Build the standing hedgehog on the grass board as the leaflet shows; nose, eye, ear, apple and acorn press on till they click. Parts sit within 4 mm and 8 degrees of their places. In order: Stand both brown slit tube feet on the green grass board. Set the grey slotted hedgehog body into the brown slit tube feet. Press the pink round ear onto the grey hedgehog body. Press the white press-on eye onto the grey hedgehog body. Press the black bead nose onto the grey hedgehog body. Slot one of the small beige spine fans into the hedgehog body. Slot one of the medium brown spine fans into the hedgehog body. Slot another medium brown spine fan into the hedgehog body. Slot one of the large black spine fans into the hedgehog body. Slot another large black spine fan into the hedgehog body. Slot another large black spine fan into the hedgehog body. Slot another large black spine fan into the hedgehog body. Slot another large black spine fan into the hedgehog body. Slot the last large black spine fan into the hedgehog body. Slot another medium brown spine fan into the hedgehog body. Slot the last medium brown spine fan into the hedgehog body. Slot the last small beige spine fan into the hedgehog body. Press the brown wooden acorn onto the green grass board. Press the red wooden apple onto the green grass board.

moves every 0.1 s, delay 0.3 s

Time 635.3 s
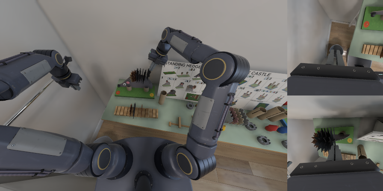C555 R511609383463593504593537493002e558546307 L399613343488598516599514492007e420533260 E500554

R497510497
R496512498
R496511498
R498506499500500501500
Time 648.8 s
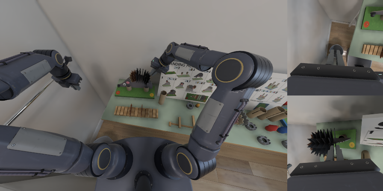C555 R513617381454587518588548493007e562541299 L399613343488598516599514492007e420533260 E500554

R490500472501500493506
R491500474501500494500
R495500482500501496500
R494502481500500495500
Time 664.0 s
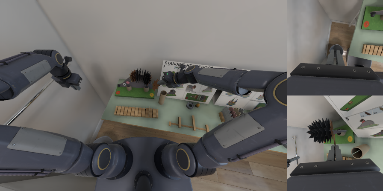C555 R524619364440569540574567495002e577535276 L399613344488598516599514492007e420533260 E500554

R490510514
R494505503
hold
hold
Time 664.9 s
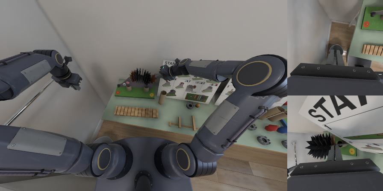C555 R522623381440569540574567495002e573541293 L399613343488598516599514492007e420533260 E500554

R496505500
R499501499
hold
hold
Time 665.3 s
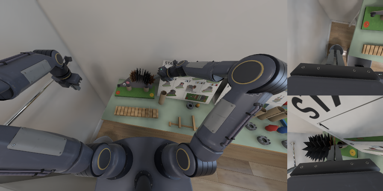C555 R519627383440569540574567495002e573543297 L399613343488598516599514492007e420533260 E500554

hold
R499500498
R498501498
R497502498
R497503499
R497503499
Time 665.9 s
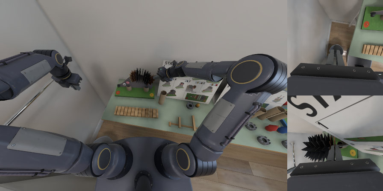C555 R519628382440569540574567495002e573543297 L399613343488598516599514492007e420533260 E500554

R497503499
R497503499
R497503500e496501504
R497503500e496501504
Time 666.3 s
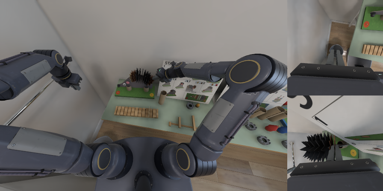C555 R517629382440569540574567495002e572543298 L399613343488598516599514492007e420533260 E500554

R497503500e498502504
R497503500e499502504
R497503500e499502503
Re499502502
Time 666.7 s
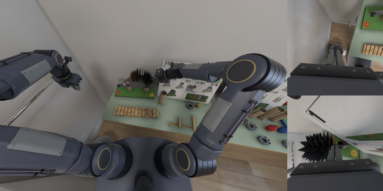C555 R516631382440569540574567495002e571544299 L399613343488598516599514492007e420533260 E500554

hold
hold
R500499499500500501514
R500499499500500501506
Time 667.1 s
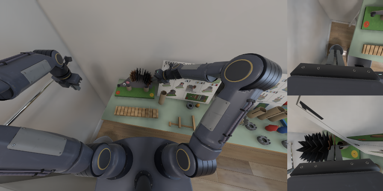C555 R514632383440569540574567495002e571544300 L399613343488598516599514492007e420533260 E500554

R501500499500500500500
hold
R500499499
hold
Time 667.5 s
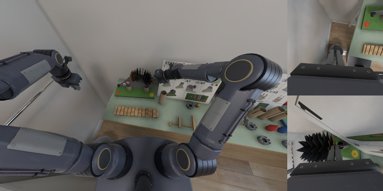C555 R514632383439569540573568495002e571545300 L399613343488598516599514492007e420533260 E500554

R502498498
R508491494
R513484490
R515482483501500498500
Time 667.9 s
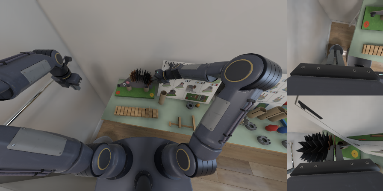C555 R514632383439569540574567495006e571545300 L399613343488598516599514492007e420533260 E500554

R512483474501501494500
R502489461502502487500
R493497451503502482507
R490500452503502481500e485483460
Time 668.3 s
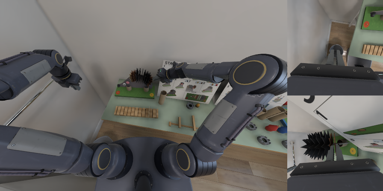C555 R519627379440570540574567495006e573541294 L399613343488598516599514492007e420533260 E500554

R490501457503502483500e487488467
R492501466503502486500e488492474
R493501475502501489500e489495482
R494501481501501492500
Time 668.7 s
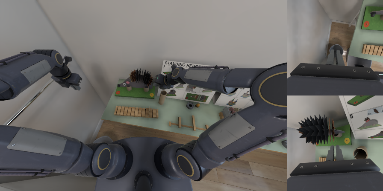C555 R518625360459580544588548495006e568532276 L399613343488598516599514492007e420533260 E500554

R495501485501501493500
R494505481500501491500
R492514471500501487500
R490522465501502484500
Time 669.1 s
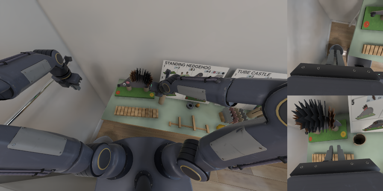C555 R514625348474584548595532495013e563530267 L399613344488598516599514492007e420533260 E500554

R490528465501502483500
R493529472501501486500
R498525484500501492500
R500517494
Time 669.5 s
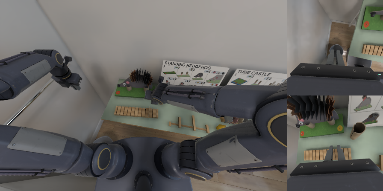C555 R511631337491587549599514494013e552528262 L399613343488598516599514492007e420533260 E500554

R501507498
hold
hold
hold
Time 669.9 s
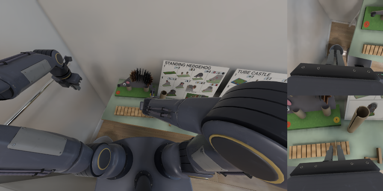C555 R509642330504587550600500492013e534530260 L399613344488598516599514492007e420533260 E500554

R500508499
R500517499
R501521499
R501522498500499500500
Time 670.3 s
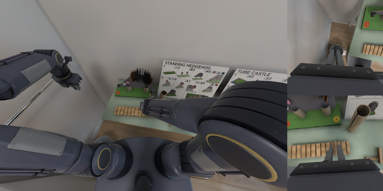C555 R509642330503587550600501492013e533530260 L399613344488598516599514492007e420533260 E500554

R501520498
R501515499500500500487
R501507499
hold
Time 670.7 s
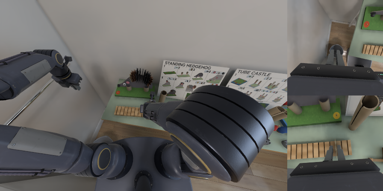C555 R509651329503587550600500493013e520533261 L399613344488598516599514492007e420533260 E500554

R502500499
hold
hold
R501497499
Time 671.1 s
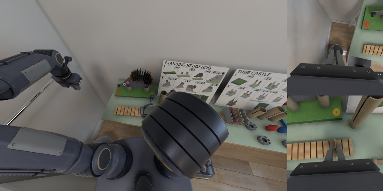C555 R509655329504587550600500492013e513536261 L399613344488598516599514492007e420533260 E500554

R501487499
R501474499
R501462500
R501455502501500501500
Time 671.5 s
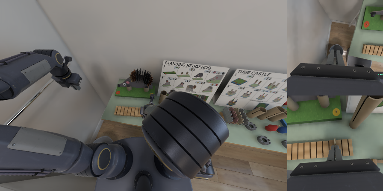C555 R509655329504587549600500492002e514536261 L399613344488598516599514492007e420533260 E500554

R505458509502500505500
R507466516502500508500
R507478518502501508500
R506490515502501507500
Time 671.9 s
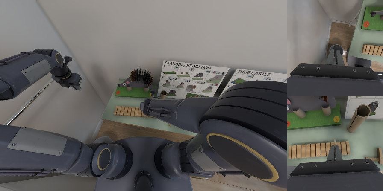C555 R509639330503587550600501493002e537529259 L399613344488598516599514492007e420533260 E500554

R506495515503500508500
R508496518503500509500
R513495523502500511500
R516495525502500512500
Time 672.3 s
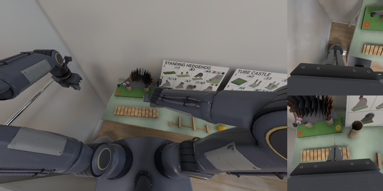C555 R512630337493585552599513492002e552528260 L399613344488598516599514492007e420533260 E500554

R513496518502500510500
R509498511502500507500
R507498510501500506500
R507499512500500507500
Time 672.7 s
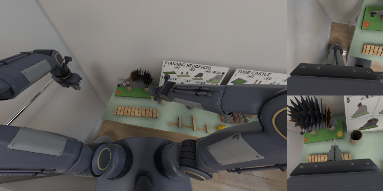C555 R517628347480581555596529493002e560529264 L399613344488598516599514492007e420533260 E500554

R508499515501500508500
R508498515501500508500
R507498515501500508500
R507498516500500508500e520509515
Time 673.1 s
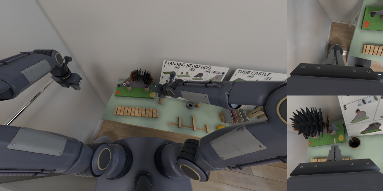C555 R520627352471578556592539493002e566530268 L399613344488598516599514492007e420533260 E500554

R506498517500499509500e520510515
R505498517501499509500e522512515
R505498517501500508500e522513515
R506498518500500509500e523515516
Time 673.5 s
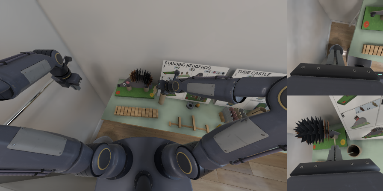C555 R523627360462574556587549493002e574534274 L399613343488598516599514492007e420533260 E500554

R507500528500499514500e533526525
R508501539501499518500e543539532
R503504533501499515500
R494509518501500508500
